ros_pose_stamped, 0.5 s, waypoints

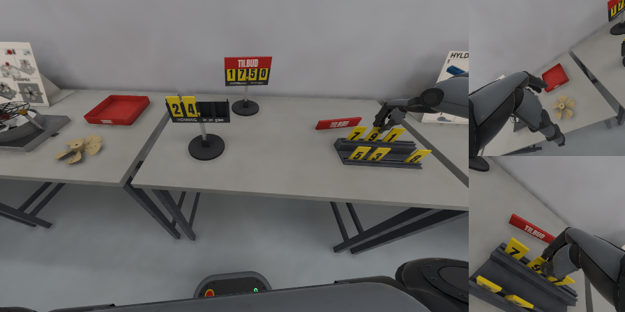R 539 -565 112, 0 0 -100, 99 -15 0, 1, tips 17 37 123, 24 55 125, 6 54 125, -13 40 65. L 469 522 372, 0 0 -100, -100 0 0, 96, tips 17 13 122, 29 -106 123, 6 -107 125, -18 -107 121. Base. Camera 129 -6 460, 67 -5 -74, -8 -100 0
right_pose: {position: {x: 0.5390, y: -0.5652, z: 0.1118}, orientation: {x: 0.760, y: 0.650, z: -0.002, w: 0.001}}
right_gripper: {position: 0.0006}
right_thumb: {thumb_x: 0.0166, thumb_y: 0.0374, thumb_z: 0.1232}
right_index: {index_x: 0.0242, index_y: 0.0549, index_z: 0.1246}
right_middle: {middle_x: 0.0056, middle_y: 0.0543, middle_z: 0.1248}
right_ring: {ring_x: -0.0132, ring_y: 0.0404, ring_z: 0.0653}
left_pose: {position: {x: 0.4694, y: 0.5220, z: 0.3721}, orientation: {x: 0.707, y: -0.707, z: 0.000, w: 0.000}}
left_gripper: {position: 0.0960}
left_thumb: {thumb_x: 0.0169, thumb_y: 0.0126, thumb_z: 0.1220}
left_index: {index_x: 0.0291, index_y: -0.1060, index_z: 0.1235}
left_middle: {middle_x: 0.0056, middle_y: -0.1069, middle_z: 0.1246}
left_ring: {ring_x: -0.0180, ring_y: -0.1070, ring_z: 0.1210}
base: {forward: 0.0000, left: 0.0000, turn_left: 0.000}

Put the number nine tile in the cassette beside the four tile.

right_pose: {position: {x: 0.5385, y: -0.5650, z: 0.1315}, orientation: {x: 0.760, y: 0.650, z: -0.002, w: 0.001}}
right_gripper: {position: 0.0000}
right_thumb: {thumb_x: 0.0186, thumb_y: 0.0524, thumb_z: 0.1182}
right_index: {index_x: 0.0232, index_y: 0.0469, index_z: 0.1216}
right_middle: {middle_x: 0.0056, middle_y: 0.0453, middle_z: 0.1208}
right_ring: {ring_x: -0.0132, ring_y: 0.0404, ring_z: 0.0596}
